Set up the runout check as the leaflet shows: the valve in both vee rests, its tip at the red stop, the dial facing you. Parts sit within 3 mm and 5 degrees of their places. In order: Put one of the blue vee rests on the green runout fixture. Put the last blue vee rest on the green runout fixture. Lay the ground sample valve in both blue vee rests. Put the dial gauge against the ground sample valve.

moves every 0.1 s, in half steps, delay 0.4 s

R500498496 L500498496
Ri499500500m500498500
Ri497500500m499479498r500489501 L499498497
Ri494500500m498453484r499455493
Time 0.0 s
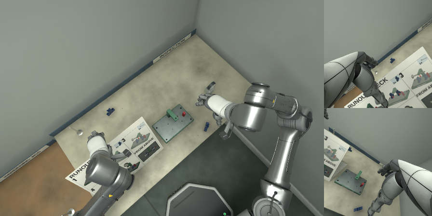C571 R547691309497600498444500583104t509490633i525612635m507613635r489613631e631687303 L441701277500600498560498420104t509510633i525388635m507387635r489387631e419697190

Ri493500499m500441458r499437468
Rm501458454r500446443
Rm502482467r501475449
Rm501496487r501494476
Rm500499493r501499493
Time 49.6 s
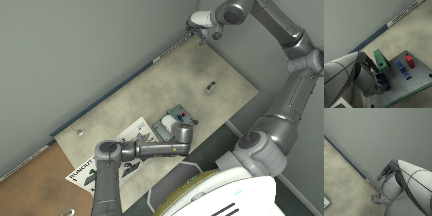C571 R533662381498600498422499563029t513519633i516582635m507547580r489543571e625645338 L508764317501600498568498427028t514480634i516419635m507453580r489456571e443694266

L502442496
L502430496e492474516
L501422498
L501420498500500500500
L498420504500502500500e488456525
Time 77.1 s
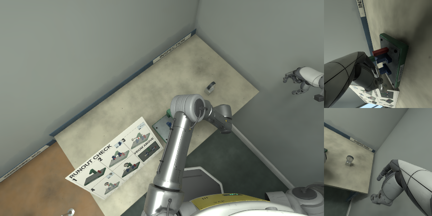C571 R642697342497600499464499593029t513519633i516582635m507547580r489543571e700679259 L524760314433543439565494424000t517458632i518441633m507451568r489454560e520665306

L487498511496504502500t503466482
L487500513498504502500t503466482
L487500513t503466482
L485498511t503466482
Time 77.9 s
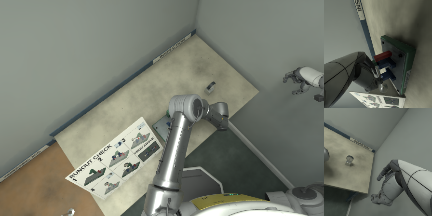C571 R642697342497600499464499593029t513519633i516582635m507547580r489543571e700679259 L519759320430539440562492422000t517458632i518441633m507451568r489454560e518666307

L492504505506500494500t503466482
L492504503t503466482
L494502500502500496500t503466482
Lt503466482
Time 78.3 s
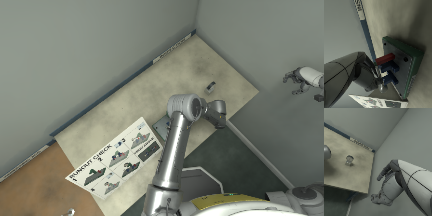C571 R642697342497600499464499593029t513519633i516582635m507547580r489543571e700679259 L517760322430540441562492422000t517458632i518441633m507451568r489454560e517665307

L498498498t503466482
Lt503466482
Lt503466482
Lt503466482
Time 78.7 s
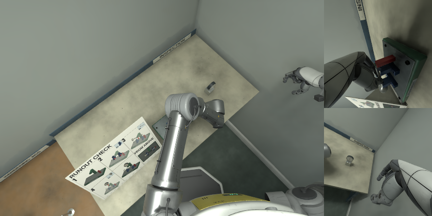C571 R642697342497600499464499593029t513519633i516582635m507547580r489543571e700679259 L516761323432543441562492422000t517458632i518441633m507451568r489454560e515665308

Lt503466482
Lt503466482
L500498498502500500500t503466482
L500500498502498498500t503466482
L500502498504498496500t503466482
L498502498504500496500t503466482
L498500498504500494500t503466482
L498500496504500494500t503466482
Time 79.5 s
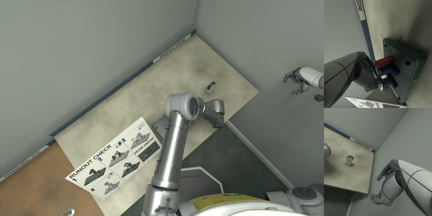C571 R642697342497600499464499593029t513519633i516582635m507547580r489543571e700679259 L517761323432544441562492422000t517458632i518441633m507451568r489454560e515665308

L498498496504500494500t503466482
L500498498504500496500t503466482
L500500498504498496500t503466482
L500500498t503466482
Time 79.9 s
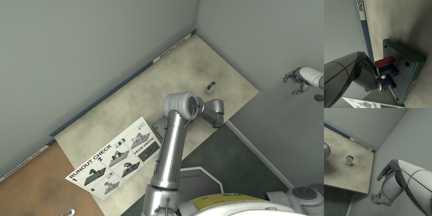C571 R642697342497600499464499593029t513519633i516582635m507547580r489543571e700679259 L517762323434549443562492422000t517458632i518441633m507451568r489454560e513664308

L498500498502500498500t503467482
Lt503467482
Lt503467482
Lt503467482
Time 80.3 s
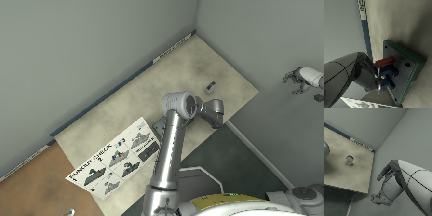C571 R642697342497600499464499593029t513519633i516582635m507547580r489543571e700679259 L517762323436551443562492422000t517458632i518441633m507451568r489454560e512663308

Lt503467482
Lt503467482
Lt503467482
Lt503467482
L500500498t503467482
Lt503467482
Lt503467482
Lt503467482
Lt503467482
Lt503467482
Lt503467482
Lt503467482
Lt503467482
Lt501479491i504523488
Lt500496499i501504499
L500498498t500501500i500499500
hold
Lt500501499i500500499
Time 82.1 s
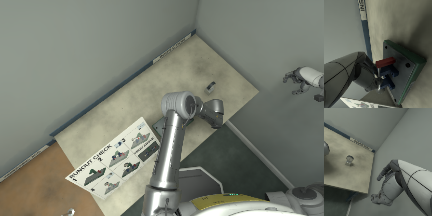C571 R642697342497600499464499593029t513519633i516582635m507547580r489543571e700679259 L517762323436552443562492422000t517458632i518441633m507451568r489454560e512662308

Li500500499
Lt500503500i500497500
Lt499508501i499493501m500500502r500502504
Li498492502m500502508r500501506
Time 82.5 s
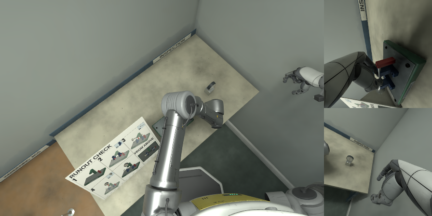C571 R642697342497600499464499593029t513519633i516582635m507547580r489543571e700679259 L517762323436552443562492422000t517460632i518438634m507451568r489454560e512662308

Lt499506501m500501505r500501506
Lt499502501m500501508r500501506
Li500501500m500500506r500501505
L498498498t500500501i500501500r500501504
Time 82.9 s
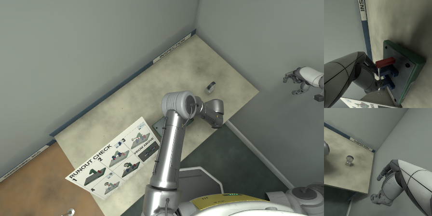C571 R642697342497600499464499593029t513519633i516582635m507547580r489543571e701679259 L517762323436552443562492422008t516466633i517432635m507452570r489455564e512662308

hold
Lm499500501
hold
Lm500500501
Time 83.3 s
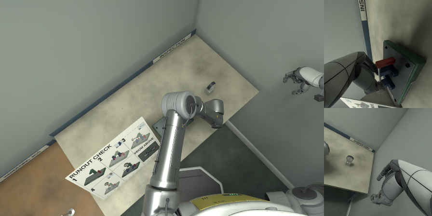C571 R642697342497600499464499593029t513519633i516582635m507547580r489543571e700679259 L517762323436552443562492422011t515469634i517430636m507453579r489457571e512662308

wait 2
L500496500
L502492502
L508486505
L513482507
L513480507
L511482507
L511482507
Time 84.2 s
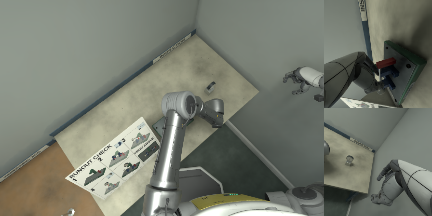C571 R642697342497600499464499593029t513519633i516582635m507547580r489543571e700679259 L518761324436552443562492422011t515469634i517430636m507453580r489457571e513662308

L511480507
L511478507502500498500
L509478507
L506476506504500496500
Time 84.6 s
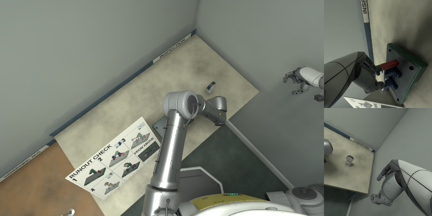C571 R642697342497600499464499593029t513519633i516582635m507547580r489543571e700679259 L521757326436552443562492422011t515469634i517430636m507453580r489457571e514660308

L506476504504500496500e504482498
L504474502504500496500
L504474502504498496500
L502478500502498496500
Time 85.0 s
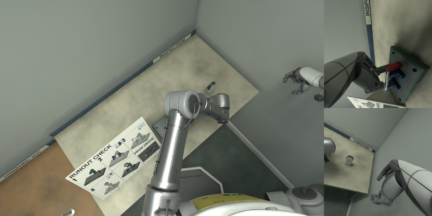C571 R642697342497600499464499593029t513519633i516582635m507547580r489543571e700679259 L523753328437554444562492422011t515469634i517430636m507453580r489457571e514657307

L500482500502500496500
R498498498 L494476498504502494500
L486464497507504489500
L478446498513508485500
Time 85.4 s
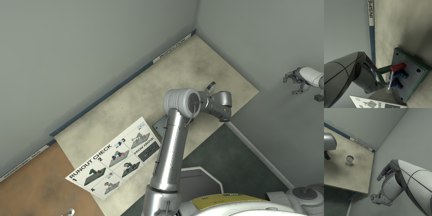C571 R642697342497600499464499593029t513519633i516582635m507547580r489543571e701679259 L525748329439557445562492422011t515469634i517430636m507453580r489457571e513652307

L474430498517510481500e443416484
L472422498516510477500
L472420498516512477500
L472422498516512477500
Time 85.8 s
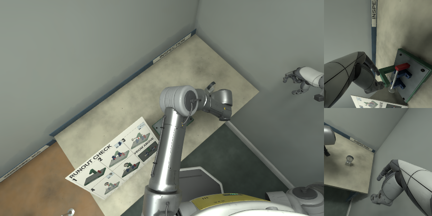C571 R642697342497600499464499593029t513519633i516582635m507547580r489543571e700679259 L523741330441564451559492419011t515469634i517430636m507453580r489457571e507642306

L474424498516510477500
L474424496516510477500
L472426494516510477500e421442454
L466430494515510479500
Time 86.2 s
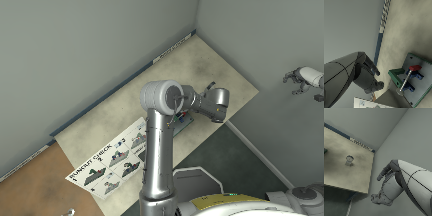C571 R642697342497600499464499593029t513519633i516582635m507547580r489543571e700680259 L518726330450579465550493414011t515469634i517430636m507453580r489457571e490624300

L459434493515510479500
L451442491513510481500
L441452490509510483500
L429462489505510486500
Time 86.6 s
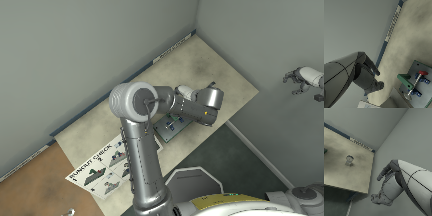C571 R642697342497600499464499593029t513519633i516582635m507547580r489543571e701679259 L513711330462590479542496409011t515469634i517430636m507453580r489457571e472611290

L419470488503510486500
L415472486503510486500e398512423
L415472486503510488500
L419472486503510488500
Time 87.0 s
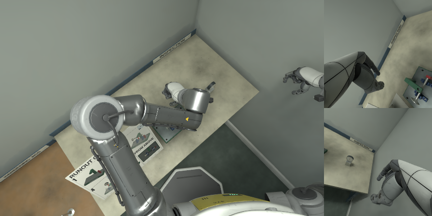C571 R642697342497600499464499593029t513519633i516582635m507547580r489543571e700680259 L501701329472595488534498406011t515469634i517430636m507453580r489457571e451608277

L419474484503508488500
L419474484503508488500
L417472484503510488500
L417472484503510488500
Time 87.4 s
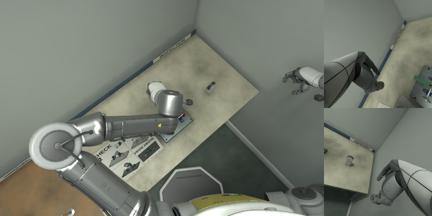C571 R642697342497600499464499593029t513519633i516582635m507547580r489543571e701680258 L484695327481598492527497404011t515469634i517430636m507453580r489457571e429612259

L417472484503508488500
L419472486503508488500
L425474485503508488500
L439480486501508490500
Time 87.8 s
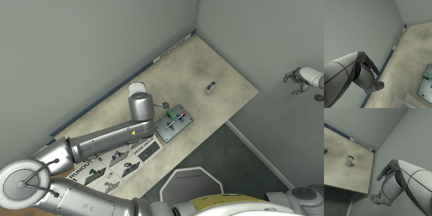C571 R642697342497600499464499593029t513519633i516582635m507547580r489543571e701680258 L470690324488599495520497402011t515469634i517430636m507453580r489457571e414620238

L455486489502506494500
L477490494
L494496496
hold
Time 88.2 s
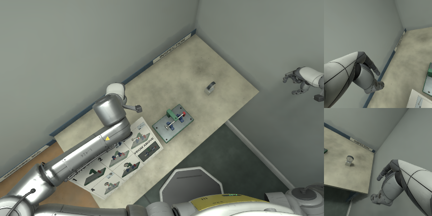C571 R642697342497600499464499593029t513519633i516582635m507547580r489543571e700680259 L454685322497600497514498401011t515469634i517430636m507453580r489457571e406629222

hold
L500498496500500498500
hold
Rt500500501i500502501m499500502
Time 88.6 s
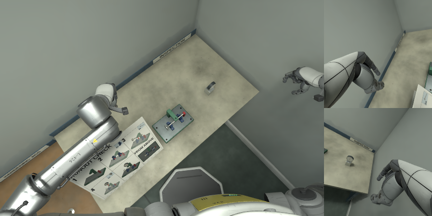C571 R642697342497600499464499593029t513519633i516582635m507547580r489543571e700680259 L449684321499600498512498401011t515469634i517430636m507453580r489457571e405630219

Rt499494502i501509502m499501513 L500498498
Rt497483502i505516502m498515537
Rt496475499i505524499m498539549
Rt497478498i507521498m501562540
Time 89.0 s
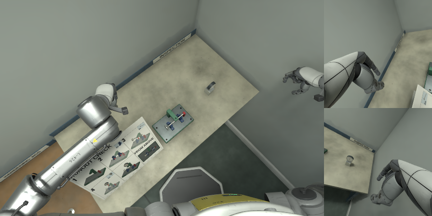C571 R642697342497600499464499593029t513519634i516582635m507547580r489543571e700680259 L449683321500600498512498401011t515469634i517430636m507453580r489457571e405630219

Rm502546518
Ri504505499m502528503
Rm501511500
Rt500499500m500506500
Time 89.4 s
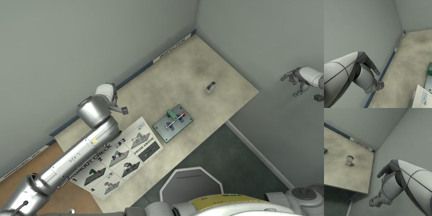C571 R642697342497600499464499593083t510495634i522607636m505583632r489543571e700680259 L450683321500600498512498401011t515469634i517430636m507453580r489457571e405630219

R492500501t501505501i500497501m500493500
R478506506500498500500t501508501i500493501m500489500
R463512513500496500500t502511501i500490501m500489500
R445518520500494500500i500491499m500491500
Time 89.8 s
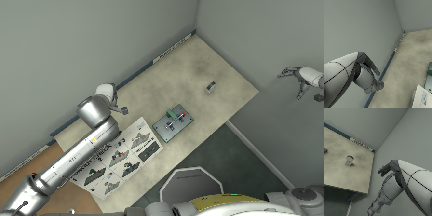C571 R642697342497600499464499593104t509490633i526612635m507611636r489543571e700680259 L450683321500600498512498401011t515469634i517430636m507453580r489457571e405630219

R433522523500492500500i500492499m500491500
R432524525500492500500i500491500m500489500
R429522523502492500500t498487497i500490500m500490500e460534559
R429522523502492500500i500490500m500495500
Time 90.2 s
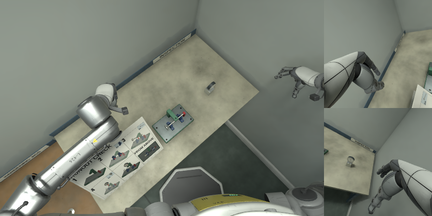C571 R634700345497600499462500592084t510500635i526601636m507599636r489543571e697682265 L450683321500600498512498401011t515469634i517430636m507453580r489457571e405630219

R431522521500494502500t500502500i500501499
R433524521500494502500t501525501i499497500m500494498r500501498
R433524523502492500500t501504500i500497500m500499500r500501500
R432524527502492500500t500498499
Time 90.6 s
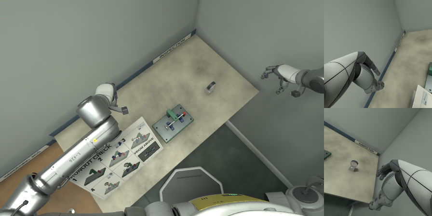C571 R622705350498600499457500590078t510496634i526591636m507588636r489543571e689688277 L449684321500600498512498401011t515469634i517430636m507453580r489457571e405630219

R432526527500492502500t499495499m500502501r500500501
R434528525500492502500t501505500
R438532524502492500500t501509500e449530538
R442536526502494500500t502510500
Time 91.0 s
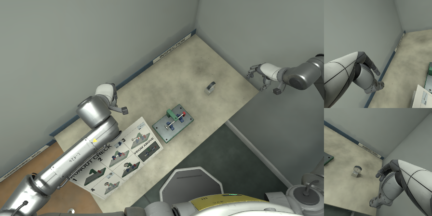C571 R607710356498600498452500588065t511505635i525587635m507585635r489544571e680692288 L449683321500600498512498401011t515469634i517430636m507453580r489457571e405630219

R446542526502494502500t500505500i500498500m500498499
R448546528502492502500t501521498i499489498m500490497r500500498
R450548528502492500500t500501500i500501500m500501500r500499500
R450548528502492500500t500501500m500503501e460508525
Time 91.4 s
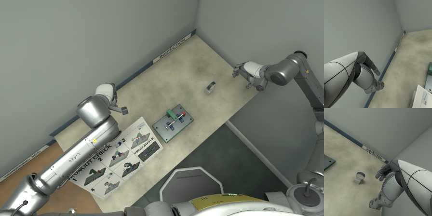C571 R592718362498600498447501585061t512509634i526586635m507586636r489544571e669698296 L449684321500600498512498401011t515469634i517430636m507453580r489457571e405630219

R450550528502492502500e470486526
R452550525502494502500i500502500e476472526
R461554519502494502500e477476522
R473558512e483488515
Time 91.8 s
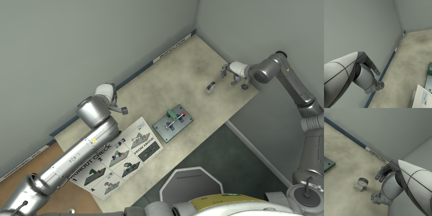C571 R582727368498600498443501582047t513519634i525582635m507583634r489543571e661701301 L449684321500600498512498401011t515469634i517430636m507453580r489457571e405630218

R486556505500498502500e488498507 Le504492506
R498546500
R504530498
hold
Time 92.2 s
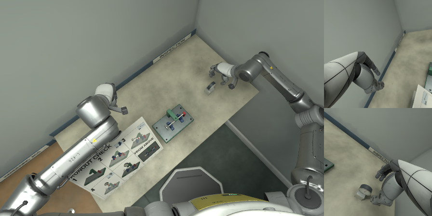C571 R572739373498600498439501579054t513516634i526586635m507586635r489543571e656697306 L449684321500600498512498401011t515469634i517430636m507453580r489457571e405630218

hold
R502498498
hold
hold
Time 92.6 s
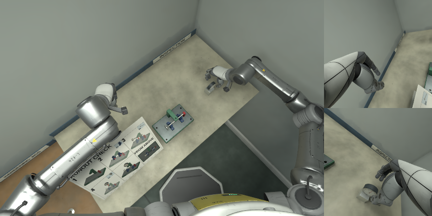C571 R571747374497600497438500579054t513516634i525586635m507586635r489543571e656698305 L449683321500600498512498401011t515469634i517430636m507453580r489457571e406629218

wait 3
R504498498e500492504
hold
R504498498
hold
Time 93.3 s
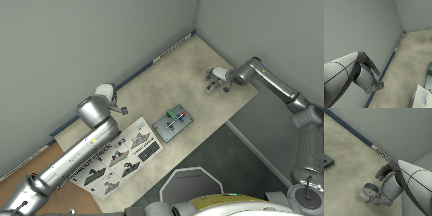C571 R571747374497600498438500579054t513516634i525586635m507586635r489543571e656698305 L449684321500600498512498401011t515469634i517430636m507453580r489457571e406629218

hold
hold
Re501474508
Re503444514
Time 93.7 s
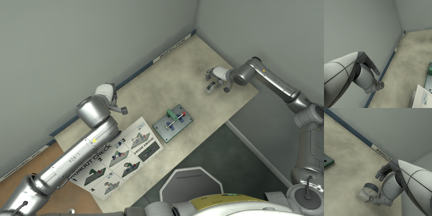C571 R571747374497600498438500579054t513516634i525586635m507586635r489543571e656697305 L449684321500600498512498401011t515469634i517430636m507453580r489457571e406630218

Re501432516
Re497434516
Re491436517
R502496498500500500500e489438515
Re487438513
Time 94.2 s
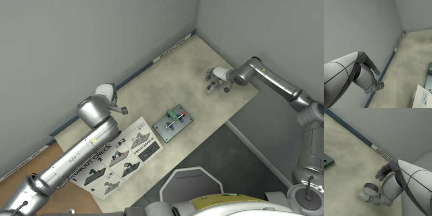C571 R571747374497600498438500579054t513516634i525586635m507586635r489543571e657688307 L449683321500600498512498401011t515469634i517430636m507453580r489457571e406629218

Re483442513
Re485460509
R502498498
hold
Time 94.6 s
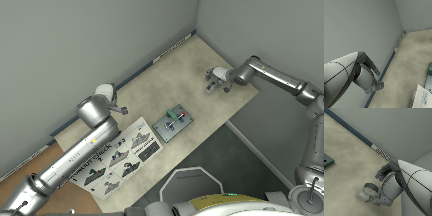C571 R571747374498600498438500579054t513516634i525586635m507586635r489543571e656674310 L449684321500600498512498401011t515469634i517430636m507453580r489457571e406630218

hold
hold
R502504498t500502500i500499500m500499500
R502510498t501505500i500495500m500495500
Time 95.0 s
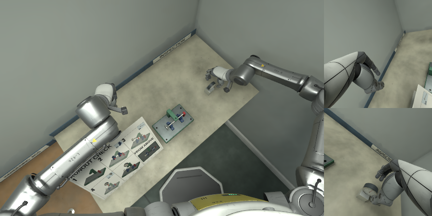C571 R571747374497600498438500579054t513516634i525586635m507586635r489543571e654668311 L449684321500600498512498401011t515469634i517430636m507453580r489457571e406630218

R502516496 L502498498
R502520496t501505500i500495500m500495500
R502522496t501504500i500495500m500495500
R500522496i500495500
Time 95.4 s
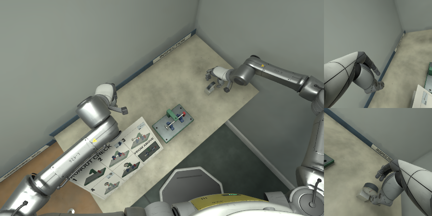C571 R571748374497600498438500579053t513516634i525586635m507585635r489543571e654669311 L449684321500600498512498401011t515469634i517430636m507453580r489457571e406630218

R500518496t499500500i500499500m500499500
R502512496t501509499i500496500m500496499r500501499
R502504496t500501500i500499500m500499500r500501500
Rt500502500m500498500
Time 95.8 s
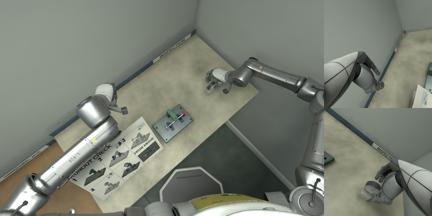C571 R571753374497600498438500579039t514523634i525578635m507578635r489543571e654671312 L449684321500600498512498401011t515469634i517430636m507453580r489457571e406630218

R500498498t500497500m500501500r500500501
Rt500499500m500501500
hold
hold
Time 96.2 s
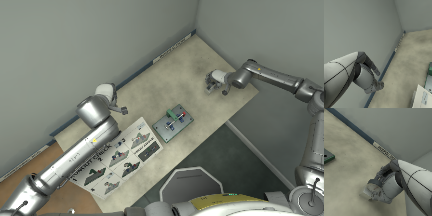C571 R571755373497600498438500579034t514526634i525576635m507576635r489544571e653672312 L449684321500600498512498401011t515469634i517430636m507453580r489457571e406630218

Rt500502500i500497500m500497500
Rt501504500i500495500m500496500
Rm500496500
Rt501503500i500495500m500496500
Rt500503500i500495500m500496500
Ri500495500m500496500
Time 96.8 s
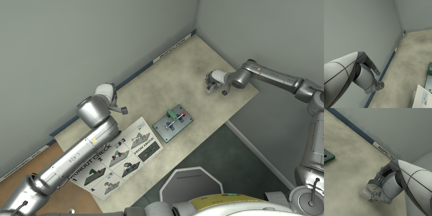C571 R571755373497600498438500579031t515527634i525574635m507574635r489544571e653672312 L449684321500600498512498401011t515469634i517430636m507453580r489457571e406630218

Rt500503500i500495500m500495500
Rt500503500i500495500m500496500
Rt500503500i500495500m500495500
Rt501503500i500499500m500495500
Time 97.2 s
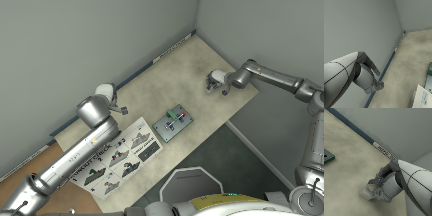C571 R571755373497600498438500579021t515531634i526567635m507569635r489544571e653672312 L449684321500600498512498401011t515469634i517430636m507453580r489457571e406630218

Rt500499500m500495500
Rt501508498i499494498m500497498r500500499
Rt502525491i498486495m499490494r500500497
Rt505539482i496479491m499483490
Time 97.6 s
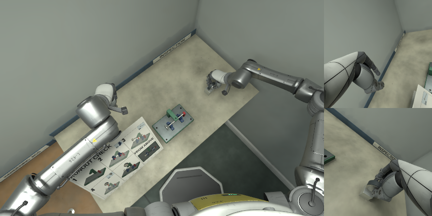C571 R571755374497600498438500579016t516532634i526564636m507564636r489544571e653672312 L449684321500600498512498401011t515469634i517430636m507453580r489457571e406630218

Rt505541479i496478490m499481489r500500497
Rt505541480i495477490m499481490r500500497
Rt505540480i494478490r500500497
R502498496t505541479i489483492m494479489r500500497
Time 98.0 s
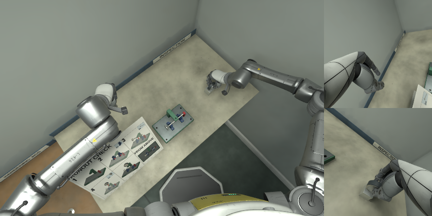C571 R571755374497600498438500579012t516534633i526563635m507563635r489544569e653672312 L449684321500600498512498401011t515469634i517430636m507453580r489457571e406630218

Rt506541479i490482492r500501497
R502498498500500498500t506541479i493480490r500501497
R500496500498500496500t506541480i494478490m500481490r500501497
R500496502496500494500t506541479r500501497
